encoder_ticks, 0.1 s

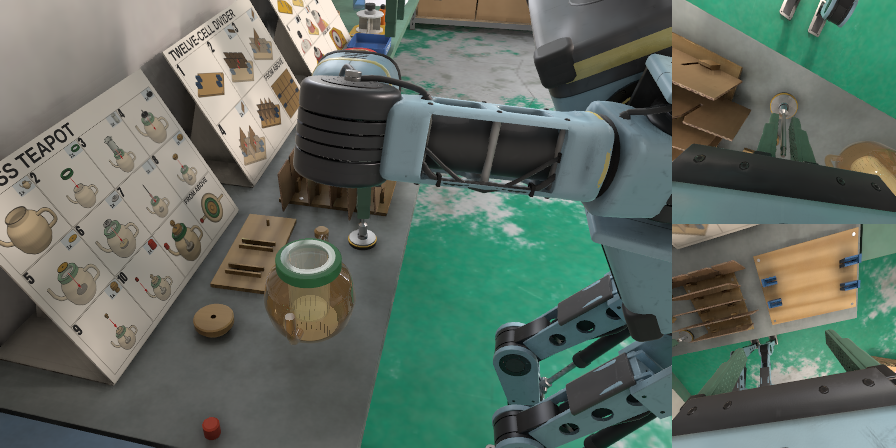R joints 6 128 32 111 124 -81 37, 434 -342 1072, 0 0 -100, 0 -100 0, 110. L joints 128 20 -106 111 -86 75 103, 420 41 875, 0 0 -100, -23 97 0, 16. Torso joints 388. Base. Camera 283 830 1409, 19 -79 -58, -97 -23 0
2119,3505,2408,3316,3460,1123,2464,110,3500,2273,839,3311,1065,2898,3220,16,388,0,0,2048

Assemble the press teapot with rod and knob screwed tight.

2129,3505,2412,3313,3464,1114,2463,110,3520,2272,835,3315,1077,2893,3513,16,382,0,0,2048
